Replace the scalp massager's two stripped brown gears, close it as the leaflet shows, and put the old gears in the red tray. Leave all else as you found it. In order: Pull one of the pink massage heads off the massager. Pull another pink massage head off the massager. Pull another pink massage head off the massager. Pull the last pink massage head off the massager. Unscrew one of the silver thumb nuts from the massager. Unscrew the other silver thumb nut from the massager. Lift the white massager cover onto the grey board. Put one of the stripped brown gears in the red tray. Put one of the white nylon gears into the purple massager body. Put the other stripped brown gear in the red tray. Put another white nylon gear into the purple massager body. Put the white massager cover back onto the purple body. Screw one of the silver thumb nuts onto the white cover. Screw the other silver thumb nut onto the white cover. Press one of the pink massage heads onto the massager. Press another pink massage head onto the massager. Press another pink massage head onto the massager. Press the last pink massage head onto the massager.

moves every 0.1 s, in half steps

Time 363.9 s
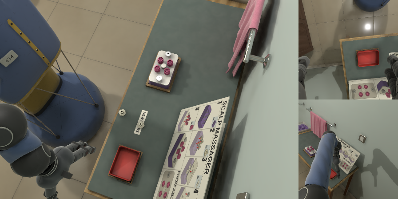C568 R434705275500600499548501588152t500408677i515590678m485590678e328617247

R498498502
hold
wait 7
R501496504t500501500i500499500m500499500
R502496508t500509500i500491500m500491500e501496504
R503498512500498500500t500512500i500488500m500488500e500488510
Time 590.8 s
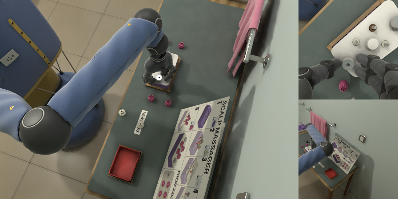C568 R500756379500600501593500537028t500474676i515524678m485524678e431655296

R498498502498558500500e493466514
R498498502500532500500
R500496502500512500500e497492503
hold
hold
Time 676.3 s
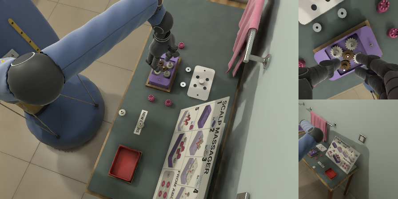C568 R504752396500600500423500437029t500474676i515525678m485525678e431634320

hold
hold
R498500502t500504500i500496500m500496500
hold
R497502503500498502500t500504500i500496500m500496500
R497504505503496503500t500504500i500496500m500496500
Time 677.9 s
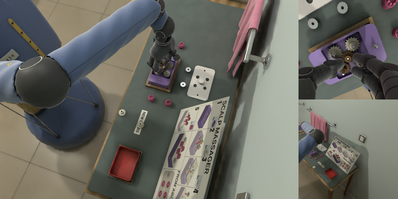C568 R503758397497600502424499434015t500480677i515518679m485518679e433638320

hold
hold
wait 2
R498502500
R498504502
R500504502
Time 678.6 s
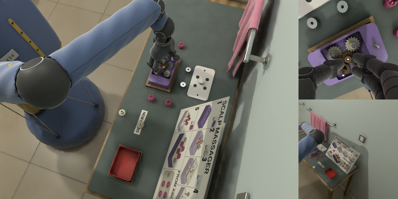C568 R503759397497600502424499434015t500480677i515518679m485518679e433639320

R500502502
R498502500
R498504500
R498498502
hold
hold
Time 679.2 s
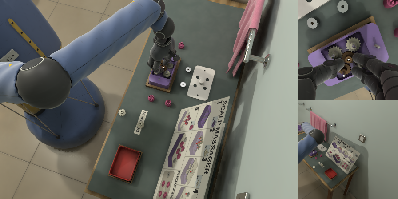C568 R503759397497600502424499434015t500480677i515518679m485518679e433639320

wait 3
R498498500t500505500i500494500m500494500
hold
Rt500506500i500494500m500494500
Rt500501499i500498499m500493499
Rt500502499i500497499m500498499
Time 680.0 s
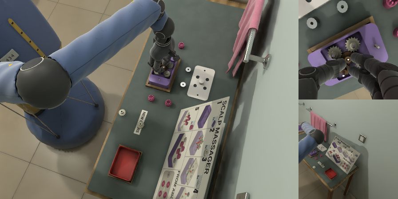C568 R503759397497600502424499434006t500485677i515514679m485512679e433639320

Rt500505498i500495498m500497498
Rt500506498
Ri500494498
hold
hold
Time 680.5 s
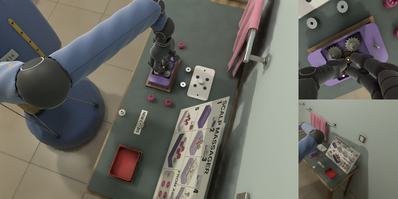C568 R503759397497600502424499434002t500486676i515514679m485508677e433639320

R498496502
hold
R498494502
R500494502
R500492500
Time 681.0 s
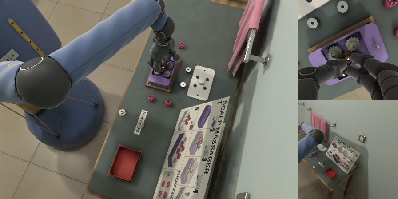C568 R503758397497600502424499434002t500486676i515514679m485508677e433638320

R498490500
R498490500
R498492502
hold
hold
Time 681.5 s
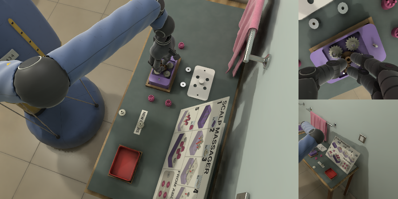C568 R503757397497600502424499434002t500486676i515514679m485508677e432637320

hold
R498496502
R498490502
R498484500
R498482500
R498480502
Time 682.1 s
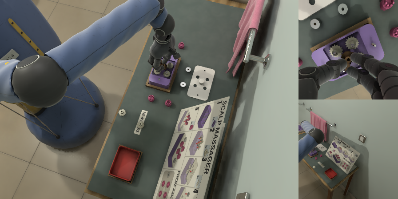C568 R503754397497600502424499434002t500486676i515514679m485508677e432636320

R500480502
R500480502
R500480500
R498484500
R498488502
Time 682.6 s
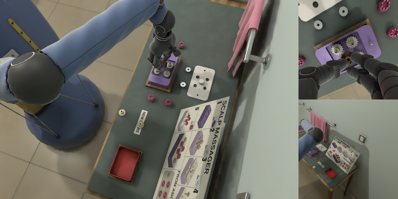C568 R503750397498600502424499435002t500486676i515514679m485508677e430634320

hold
hold
hold
R498496498
R497492495
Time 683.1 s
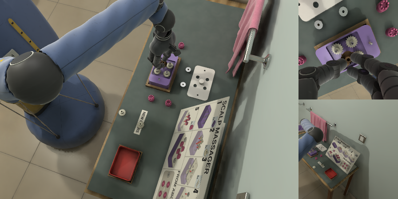C568 R503749396497600502424499434002t500486676i515514679m485508677e430633320

R493486487
R490482482
R487484470
R483488459
R480494445
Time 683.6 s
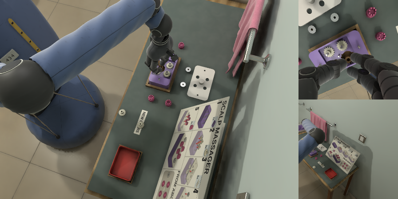C568 R500746388498600502425499434002t500486676i515514679m485508677e427631314

R474496438
R470498429
R468498421e463494434
R467500417
R468500419
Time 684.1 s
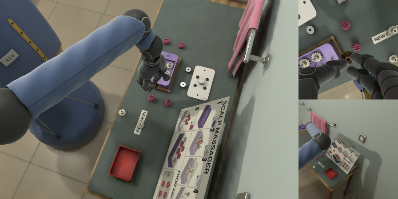C568 R492746368498600502424500434002t500486676i515514679m485508677e417629297

R467500417
R467498417
R467498417t500503499i500493497e454496440
R467498417
R466500417
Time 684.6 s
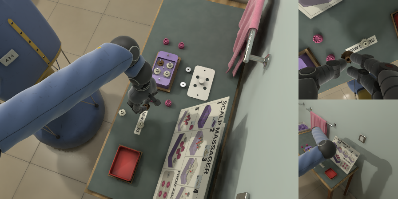C568 R484746345498600502424500434002t500486677i515513678m485508677e405628280

R466500417
R466500417e448502448
R467498417
R466498417
R466498417
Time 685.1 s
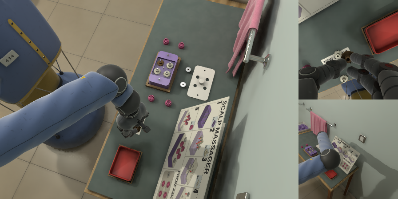C568 R475747322498600502424500434002t500486677i515513678m485508677e390629265

R466500417e447504456
R468500419
R468498419
R467498417
R468502419e449508464
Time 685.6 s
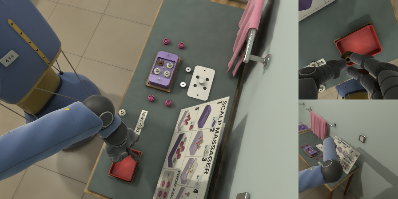C568 R466747300498600502424500434002t500486677i515513678m485508677e375630254

R471510424
R477526440
R482540457
R491548479
R497548495e510526488
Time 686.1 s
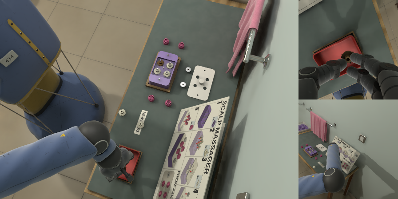C568 R462757287497600502425499434002t500486677i515513678m485508677e368636247

R498540502
R498530502
R498520502
R498510502
R498502502
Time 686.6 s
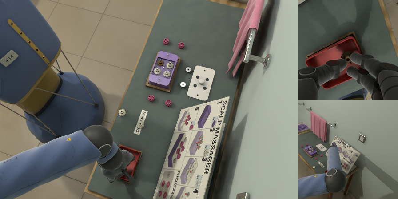C568 R461764287497600502424499434002t500486677i515513678m485508677e370639245

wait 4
R501496504
hold
hold
hold
R499500504
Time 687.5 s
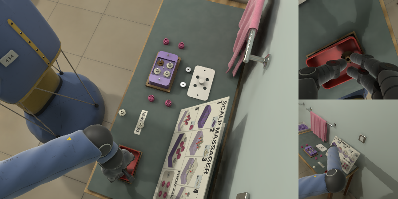C568 R462764287497600502424499434002t500486677i515513678m485508677e370639245

R499504506
R502506508
R502504508
R499502506
hold
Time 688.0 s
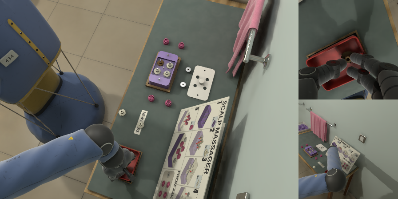C568 R462765289497600502424499434002t500486677i515513678m485508677e371640245

hold
hold
Rt500502499i500497499
Rt500501500i500499500
Rt500498500i500502500m500502500
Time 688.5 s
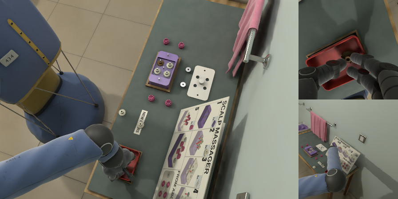C568 R462765289497600502424499434004t500485677i515514679m485508677e371640245

Rt500497500i500503500m500503500
Rt500496499i500504499m500505500
Rt500495500i500505500m500508501
Rt500497500i500503500m500507501
Rm500505501
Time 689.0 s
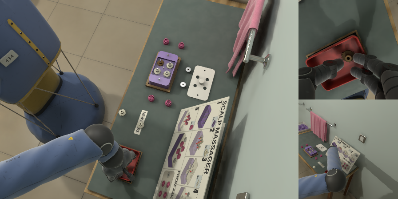C568 R462765289497600502424499434015t500480677i515519678m485516677e371640245

Rm500503501
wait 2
R501490504m500501500
R499480504
R498466502
R501456506e492478508
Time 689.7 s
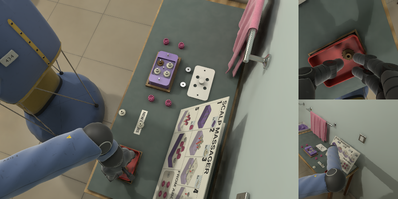C568 R462762289497600502424499434017t500479677i515519678m485519678e370639246

R509454525
R517458548
R522472565500498500500
R525486574500496500500
R525496576500496500500e550494534
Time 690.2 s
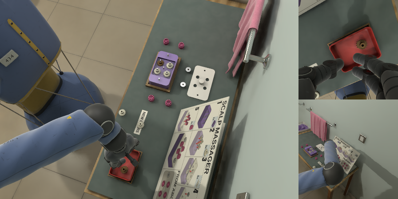C568 R466754301498600502425499433017t500479677i515519678m485519678e376634252

R525496578500494500500
R525494578500494500500
R525494578500496500500
R527496578500496500500
R527498578500494500500e548498541
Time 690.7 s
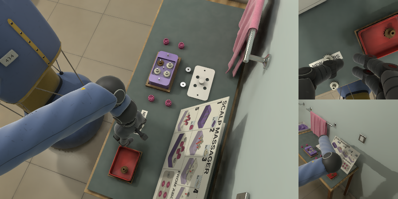C568 R472753319497600501428499431017t500479677i515519678m485519678e390632263

R525504574
R521512567500496500500
R511528543
R504538518
R499534504
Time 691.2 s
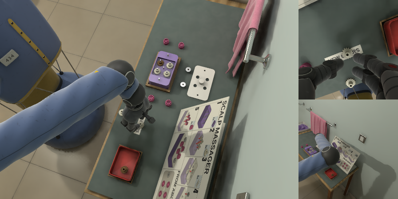C568 R478759334497600500430498428017t500479677i515519678m485519678e400635270

R498520502
hold
hold
R498498502
R498498502
hold
